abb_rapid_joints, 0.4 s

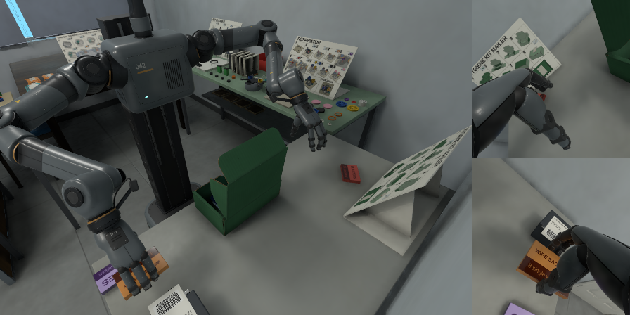R joints 35 77 -47 103 55 -48 41, 630 -359 901, 1 0 -100, 100 4 1, 65, tips 17 4 124, 27 85 125, 6 86 125, -16 85 121. L joints 48 90 -65 120 51 -42 55, 584 301 932, 4 -1 -100, -99 12 -4, 96, tips 16 13 122, 29 -102 125, 6 -107 125, -18 -107 121. Torso joints 640. Base. Camera 1012 -361 1458, -62 48 -62, 64 77 -4
T_ROB_R: MoveAbsJ [35.4,77.2,-47.4,103.2,54.8,-47.8,41.5], vmax, fine, tool0;
T_ROB_R: g_MoveTo 64.7;
T_ROB_R: Set_thumb [16.6,4.0,124.2];
T_ROB_R: Set_index [27.0,84.9,125.1];
T_ROB_R: Set_middle [5.6,85.5,124.7];
T_ROB_R: Set_ring [-16.0,84.9,120.7];
T_ROB_L: MoveAbsJ [47.7,90.0,-64.8,120.0,51.3,-41.7,55.4], vmax, fine, tool0;
T_ROB_L: g_MoveTo 96.0;
T_ROB_L: Set_thumb [16.3,13.0,121.8];
T_ROB_L: Set_index [28.7,-102.2,124.7];
T_ROB_L: Set_middle [5.6,-107.1,124.7];
T_ROB_L: Set_ring [-18.0,-107.4,121.4];
Set_torso [640.2];
Set_base [0.0,0.0,0.0];

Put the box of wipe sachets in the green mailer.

T_ROB_R: MoveAbsJ [37.5,78.9,-48.8,104.0,56.8,-48.2,41.6], vmax, fine, tool0;
T_ROB_R: g_MoveTo 49.9;
T_ROB_R: Set_thumb [17.3,18.1,124.1];
T_ROB_R: Set_index [26.1,77.1,125.0];
T_ROB_R: Set_middle [5.6,81.5,124.4];
T_ROB_R: Set_ring [-16.1,83.7,120.8];
T_ROB_L: MoveAbsJ [49.3,90.5,-66.7,120.1,51.2,-41.2,55.9], vmax, fine, tool0;
T_ROB_L: Set_thumb [16.5,13.0,121.8];
T_ROB_L: Set_index [29.3,-106.0,123.2];
T_ROB_L: Set_middle [5.6,-107.1,124.8];
T_ROB_L: Set_ring [-17.9,-107.4,121.4];
Set_base [-0.1,0.0,0.0];
